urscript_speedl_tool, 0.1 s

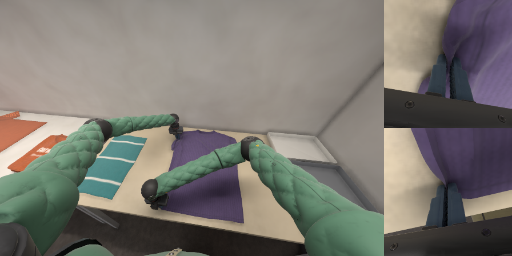R -174 808 257, 6 100 -1, 99 -6 -13, 3. L -121 807 787, 10 99 -1, 98 -10 -14, 7. Base. Camera 823, 0 66 75, 100 0 0

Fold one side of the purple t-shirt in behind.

speedl(in_tool([0.002, 0.007, 0.004, 0.00, 0.00, 0.00]), a=5) # right
rq_move(250) # right
speedl(in_tool([0.000, 0.005, 0.000, -0.03, 0.00, 0.01]), a=5) # left
rq_move(250) # left
set_base([0.000, 0.000, 0.00])
